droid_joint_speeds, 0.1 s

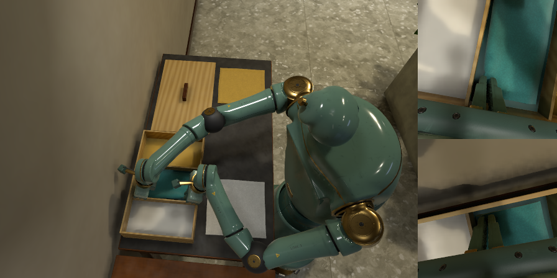R joints 92 5 -74 42 85 -96 84, 727 -120 827, 29 -10 -95, -32 -95 0, 5. L joints 78 3 -71 88 81 -113 92, 556 -62 827, 35 -12 -93, -33 -95 0, 6. Torso joints 213. Base. Camera 574 370 1958, -12 -50 -86, -97 23 0

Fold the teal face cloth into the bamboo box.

[0.04, 0.04, 0.02, 0.08, 0.05, -0.09, 0.05, 0.93, 0.05, -0.01, 0.02, 0.02, 0.08, -0.07, 0.05, 0.93, 0.000, 0.000, 0.000, 0.00]
